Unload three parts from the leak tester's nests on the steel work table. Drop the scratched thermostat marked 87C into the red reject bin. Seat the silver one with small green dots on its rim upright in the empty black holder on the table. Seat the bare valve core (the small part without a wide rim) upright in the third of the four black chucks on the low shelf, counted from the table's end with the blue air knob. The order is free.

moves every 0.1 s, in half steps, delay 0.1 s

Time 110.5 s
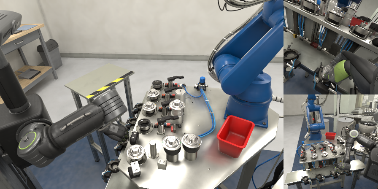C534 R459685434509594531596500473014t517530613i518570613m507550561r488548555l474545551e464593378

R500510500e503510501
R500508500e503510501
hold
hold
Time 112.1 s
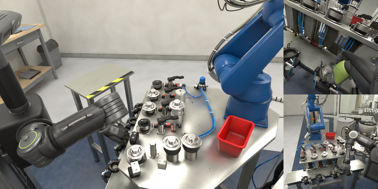C534 R460687434509594531596499473025t517523613i517577613m507550563r488548556l474544552e465596378

Rm500500506r500499505l500500502
Ri500499500r500500504l500500503
Rm500501503l500500503
Rr500500502
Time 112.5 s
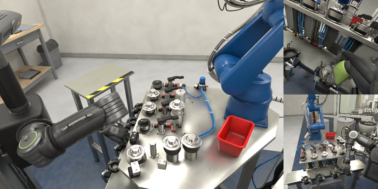C534 R460687434509594531596499473026t516522613i517578613m507550569r488546562l474544556e465596378

Rm500500502
hold
R498486501t500497501i500503500
R498462501
R499436503t500498500
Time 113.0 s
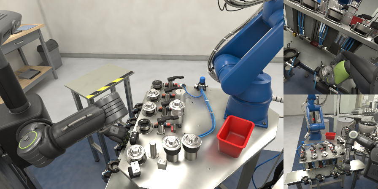C534 R460686434509594531596499473027t516521613i517578613m507550571r488546563l474544558e465595378

R500416504500504500500
R503402510500508500500e494456467
R506396515500510500500e492460468
R508396519502512499500e490464476
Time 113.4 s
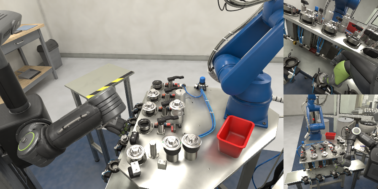C534 R460670434510594531596499470029t516520613i517580613m507550571r488546563l474544558e464587372

R509394522502512499500e486464482
R512398523502512499500e485466488
R518398522500514500500e484470490
R532404522500514500500e486476491
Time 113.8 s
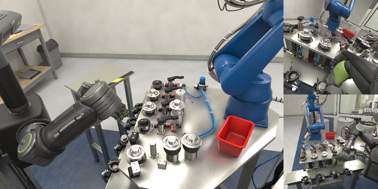C534 R462649438513594532593500463030t516520613i517580613m507550571r488546563l474544558e462579368

R551416520502514499500e491484491
R573440518502512499500e498494492
R591466513502512499500e504504495
R598490510502510499500e510512497
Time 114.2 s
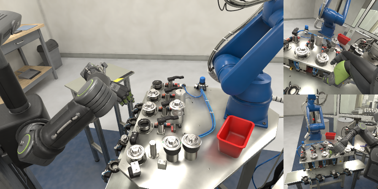C534 R472632443516594531589500454030t516520613i517580613m507550571r488546563l474544558e460576366

R592506508502508499500e512518501
R577516505502506499500e511520503
R556522502e509518504
R532522501e508514503
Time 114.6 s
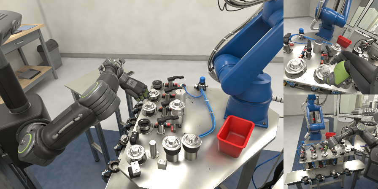C534 R491632444517594530586501448030t516520613i517580613m507550571r488546563l474544558e462579366

R512512501
R500504500
hold
hold
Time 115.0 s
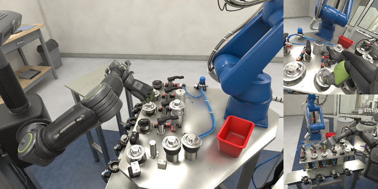C534 R496635444518594530585501448030t516520613i517580613m507550571r488546563l474544558e463581366

R498500501
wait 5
R496498500
hold
hold
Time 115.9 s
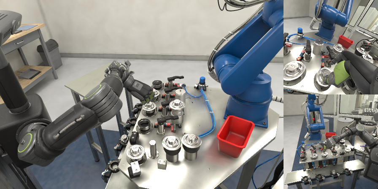C534 R495635444518594530585500448030t516520613i517580613m507550571r488546563l474544558e463581366

hold
R498514501499500498500
R498530501
R498536501
R498528501500502500500
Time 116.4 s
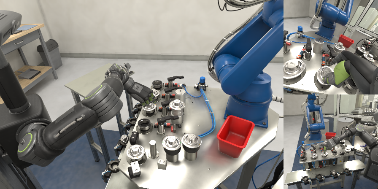C534 R495639444519594530585500448030t516520613i517580613m507550571r488546563l474544558e463581367

R496520502
R498512501
R498504501
hold
